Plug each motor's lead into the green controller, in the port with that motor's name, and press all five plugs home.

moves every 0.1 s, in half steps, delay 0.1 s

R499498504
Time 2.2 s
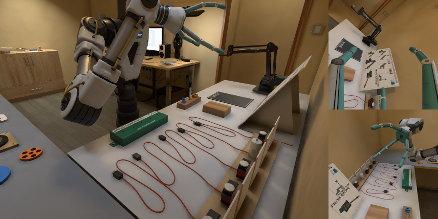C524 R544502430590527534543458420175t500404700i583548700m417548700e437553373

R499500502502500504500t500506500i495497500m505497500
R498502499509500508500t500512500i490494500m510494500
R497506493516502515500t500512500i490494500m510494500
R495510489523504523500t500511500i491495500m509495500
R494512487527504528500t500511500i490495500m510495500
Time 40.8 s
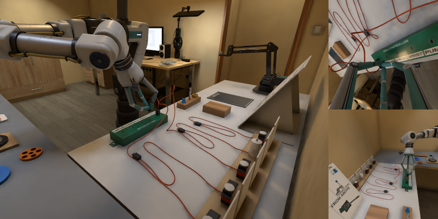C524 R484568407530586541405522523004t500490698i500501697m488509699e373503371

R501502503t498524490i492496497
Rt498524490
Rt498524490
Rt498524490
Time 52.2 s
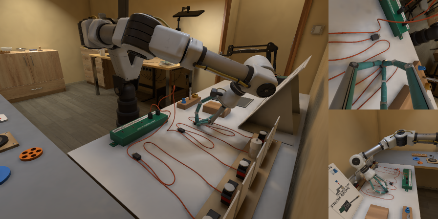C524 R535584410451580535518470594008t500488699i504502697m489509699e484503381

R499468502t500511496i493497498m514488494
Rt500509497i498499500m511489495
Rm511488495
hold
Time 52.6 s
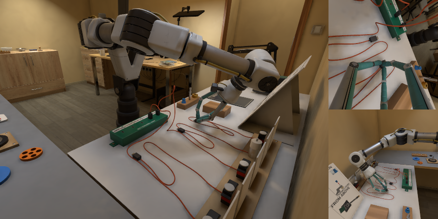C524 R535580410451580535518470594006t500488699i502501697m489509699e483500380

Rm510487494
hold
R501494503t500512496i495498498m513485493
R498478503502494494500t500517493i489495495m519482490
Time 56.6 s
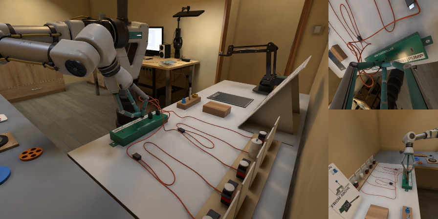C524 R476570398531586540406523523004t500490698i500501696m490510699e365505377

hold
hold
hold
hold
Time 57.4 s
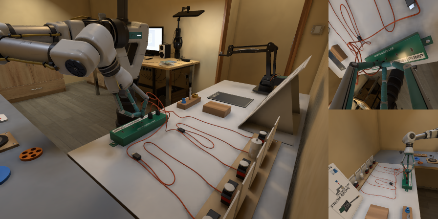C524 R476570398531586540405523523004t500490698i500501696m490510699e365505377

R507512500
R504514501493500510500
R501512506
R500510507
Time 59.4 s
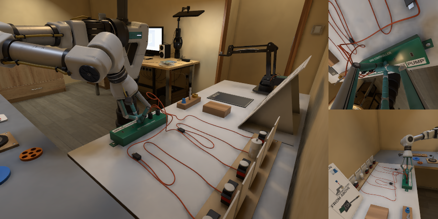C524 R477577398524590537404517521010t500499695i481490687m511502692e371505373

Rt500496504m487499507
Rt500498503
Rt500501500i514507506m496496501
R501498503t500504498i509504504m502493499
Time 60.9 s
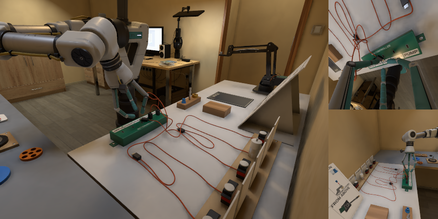C524 R473568399524590537404517522027t500480699i517510699m483510700e367504375

R479480510
R486488507
hold
hold
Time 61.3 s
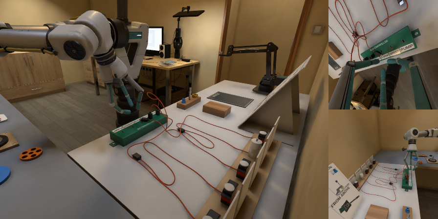C524 R469565400524590537404517521027t500480699i517510699m483510700e364504378

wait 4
R504502505496504502500t500496500i503502500m497502500
R510504507491508506500
R517508511488512511500
R523508513483516515500
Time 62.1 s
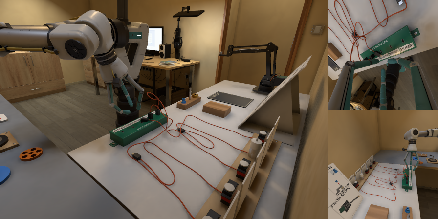C524 R470565400524591535404516523032t500477699i520512699m481511700e364504377

R526512515481518518500
R529514514477522521500
R529516514476524522500
R529516514476524522500
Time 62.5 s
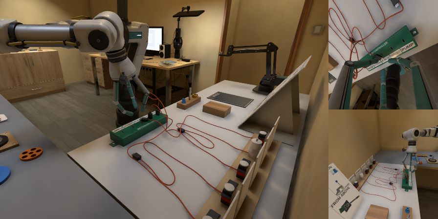C524 R473568401517596524405509531034t500476699i520512699m480512700e373502371

R527516513476524522500
R526518512475522520500e597478466
R522520510478520519500
R519520508480518516500
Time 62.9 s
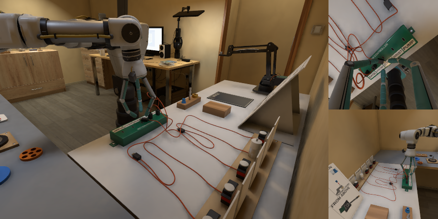C524 R477571402507599509410502543034t500476699i520512699m480512700e390500364

R513522506
R508522505494506506500
R505518503
R502512504
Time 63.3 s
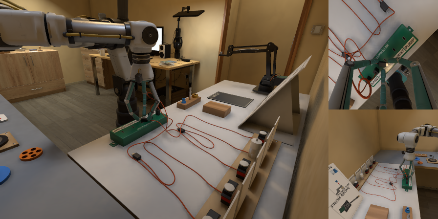C524 R480575402500600500413500550034t500476699i520512699m480512700e401498361

hold
R501502503
hold
hold
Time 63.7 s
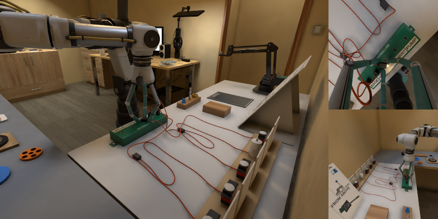C524 R480577402500600500414500550034t500476699i520512699m480512700e402499360

hold
Rt500505500i496497500m505497500
hold
Rt500505500i496498500m505497500
Rt500505500i496498500m505497500
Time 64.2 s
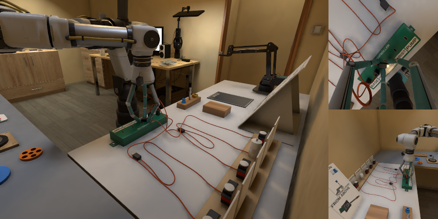C524 R480577402500600500414500550025t500481699i517509699m484509700e402499360

Rt500505500i496498500m505497500
Rt500499500i496498500m501499499
Rt500503499i496498499m505497498
Rt500507497i493496497m509495496
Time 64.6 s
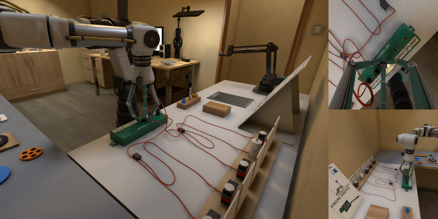C524 R480577402500600500414500550022t500482700i514508700m485508700e402499360

Ri494497498
Rt500505498i495498498m509494497
R499498502500502500500t500502500i498502500m506494498
R496498499500508500500
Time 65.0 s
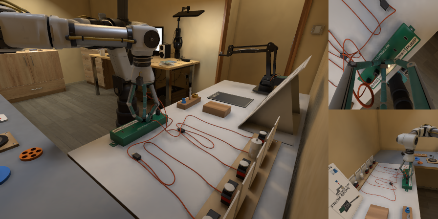C524 R480577402500600500414500550017t500485698i512506698m486509700e402499360

R490498493500514500500i498503500m507492497
R483496486500522500500t500503499i496499499m506497498
R475496479500530500500
R467496471500540500500
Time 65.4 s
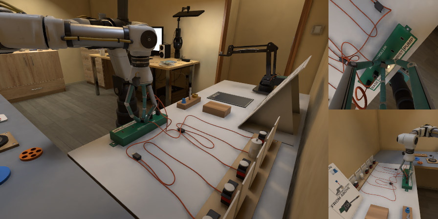C524 R478577400500600500418499558017t500486699i513507699m487507699e400499361

R459498464498546499500
R457498460498548499500m506496498
R457498460500548500500
R460498462499546502500
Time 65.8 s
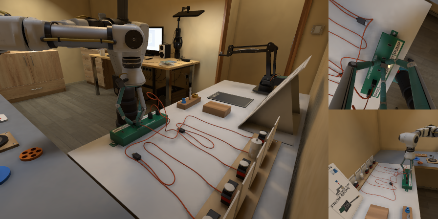C524 R472577394500600500436500577016t500486699i513507699m487508699e389500364

R467498466499540502500
R474498474499534502500
R483498482500526500500
R489498491500518500500
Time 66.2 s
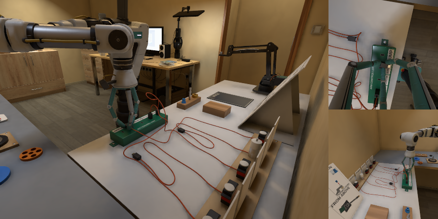C524 R466577388500600500455500589016t500486699i513507699m487508699e381502368

R495498497
hold
hold
hold
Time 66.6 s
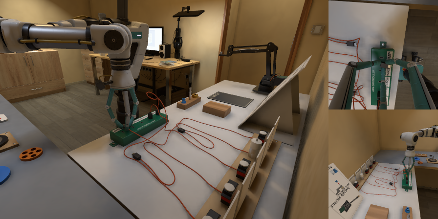C524 R465577387500600500460500592016t500486699i513507699m487507699e379502369

hold
hold
hold
hold
hold
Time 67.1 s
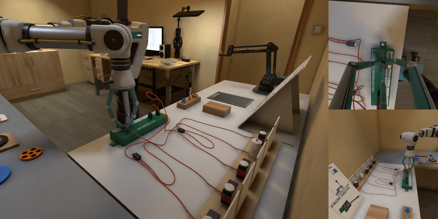C524 R465577387500600500460500592016t500486698i513507699m487507699e379502369

hold
hold
hold
hold
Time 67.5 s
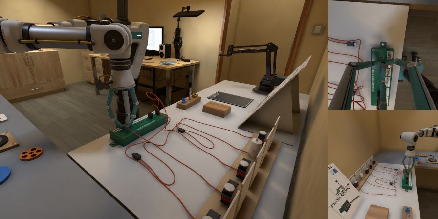C524 R465577387500600500460500592016t500486698i513507699m487507699e379502369

hold
hold
hold
hold
hold
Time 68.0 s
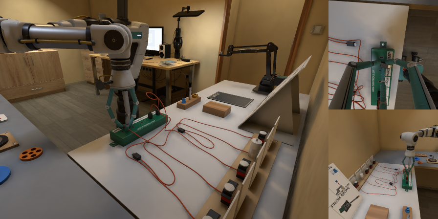C524 R465577387500600500460500592016t500486698i513507699m487507699e379502369

hold
hold
hold
Rt500501500i497499499m505498499
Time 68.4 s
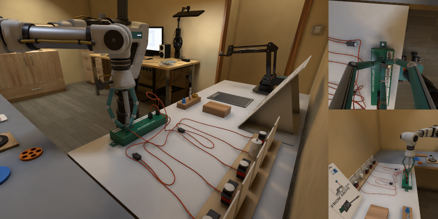C524 R465577387500600500460500592015t500486698i513507699m488507699e379502369

Rt500498500i500501499m501500499
Rt500495501i503503500m497503500
Rt500494501i504503501m495503500
Rt500495501i504503501m495503500
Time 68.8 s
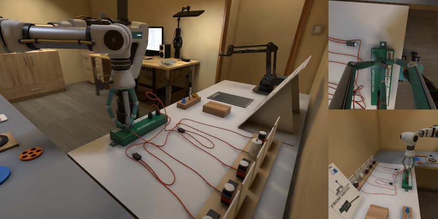C524 R465577387500600500460500592018t500484699i514507698m487508699e379502369

Rt500498500m498501500
R501494503499502502500i501501500
R502484501502506504500
R506474499503510509500
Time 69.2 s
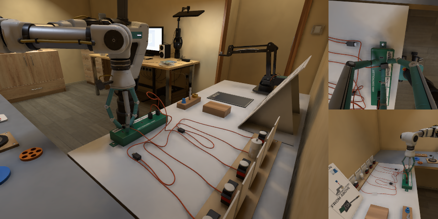C524 R465577387500600500460500592028t500480699i518510700m482510699e379502368

R509468497507516514500
R515470495510522521500
R519474493511528527500e563486474
R522478493514532530500e570484474
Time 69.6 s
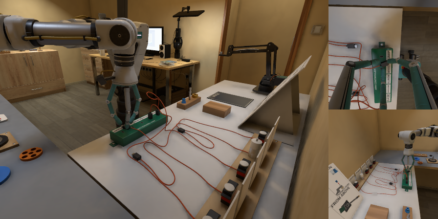C524 R466573386493600504468494595028t500480699i518510699m483510699e384501366

R523484491514534530500
R523488491514534530500
R523494494514534530500
R523496494514534530500
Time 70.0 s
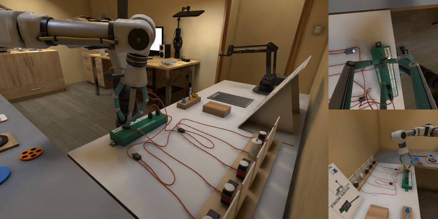C524 R469570385478596515489482598028t500480699i518510699m483510699e397498362

R525498495514534530500
R525500495514534530500
R524502497514534530500
R520502499513530528500
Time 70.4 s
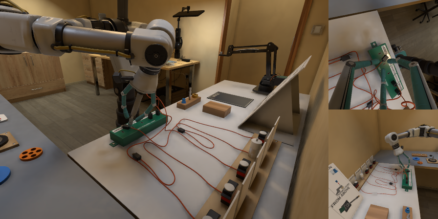C524 R472569384466589529512474596028t500480699i518510699m483510699e408499359

R517502499512526522500
R512502500508520517500
R508500503505512511500
R503500502503506507500
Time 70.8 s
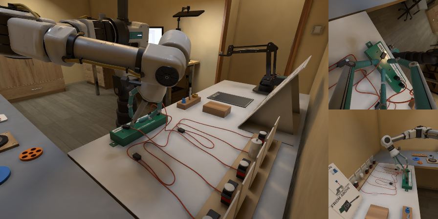C524 R475570385459581541531470590028t500480699i518510699m483510699e416501359

hold
R501498503
hold
hold
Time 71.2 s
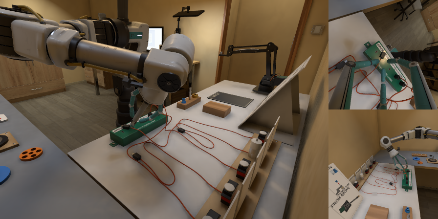C524 R475570385458579543534470589028t500480699i518510699m483510699e417501358

R490498508498494499500
R480500513498488499500
R469502518500478500500
R465506520500472500500
R468512520500466500500e500496500
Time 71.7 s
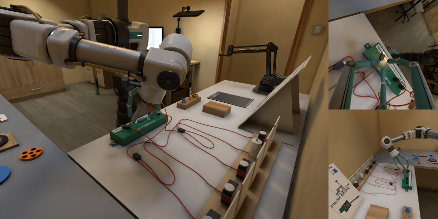C524 R472570386456580540529470591028t500480699i518510699m483510699e416501358

R473516518500462500500e507486500
R483520515500462500500e517480499
R491520511500464500500e524486499
R496522507500470500500e524494499
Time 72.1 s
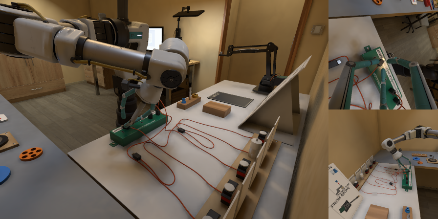C524 R467573388448580531510470595028t500480699i518510699m483510699e417500358

R498518506498476499500
R499514504498482499500
R499508504e507496500
R499506504500494500500e504494501
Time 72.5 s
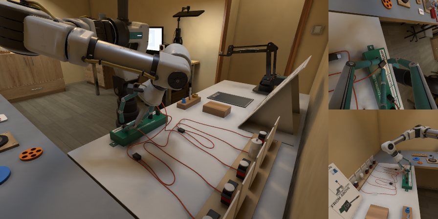C524 R466576388444580522495470595027t500481699i518510699m483510699e421499358

Rt500499501
hold
Rt500498502m498499501
Rt500497502
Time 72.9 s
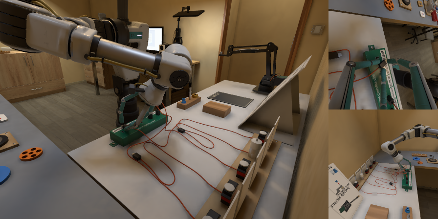C524 R466576388444580520492471595026t500482699i518510699m484511699e422497358

hold
Rt500503501i496497500m503497500
Rt500504500m504497500
Rt500505500i496498500m504497500
Rt500499500i495498500m499499500
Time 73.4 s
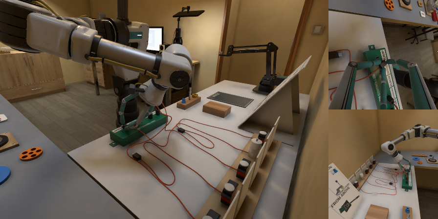C524 R466577388444580520492471595018t500486699i514508699m487509699e422497358

Ri496498500
Ri496497500
Ri496497500
Rt500498501i496498500
Rt500501500i496498498m503497499
Rt500506498i491495496m508494497
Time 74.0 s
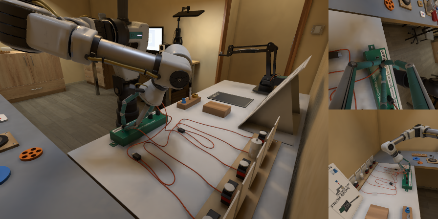C524 R466577388444580520492470595014t500486699i509505699m487509699e422497358

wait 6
R501496503
R501488503
R501478503
R499468502t500506498m509493497
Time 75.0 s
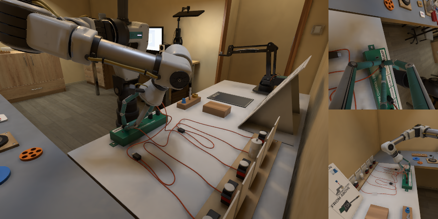C524 R466576388443580521492470595011t500486698i507503698m488508699e422497358

R498468503t500508498m511492496e496478502
Rm510491496
Rt500509497i497499499
R501496503m509490495
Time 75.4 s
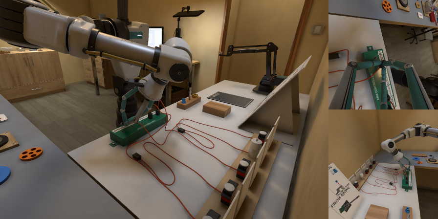C524 R466572388444580521492470595008t500487698i504502697m489509699e421494359

hold
Rm509489496
R501496503501498498500t500510497i495497499m511487495
R497492501502494494500t500515495i489494496m517483492
